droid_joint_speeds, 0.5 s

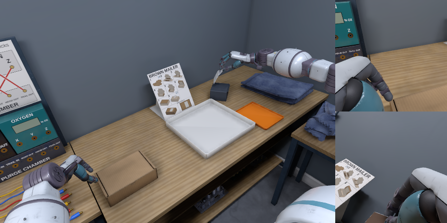R joints 107 46 -87 40 -7 44 90, 1030 -450 217, 55 43 -72, 57 44 69, 0, tips 22 53 152, 30 68 154, 6 72 154. L joints 75 75 -49 91 96 -47 19, 762 495 132, 3 -47 -88, -100 -6 -1, 23, tips 21 -28 153, 22 -88 154, 9 -54 93. Torso joints 451. Base. Camera 93 469 808, 73 -38 -57, -51 -85 -9

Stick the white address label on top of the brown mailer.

[-0.13, 0.34, 0.09, 1.12, 0.19, -1.10, -0.05, 1.00, 0.000, 0.000, 0.000, 0.000, 0.000, 0.000, 0.000, -0.002, -0.002, 0.00, 0.00, 0.00, 0.00, 0.00, 0.00, 0.00, 0.81, 0.000, 0.000, 0.000, 0.000, 0.000, 0.000, 0.000, 0.000, 0.000, 0.001, 0.000, 0.000, 0.000]
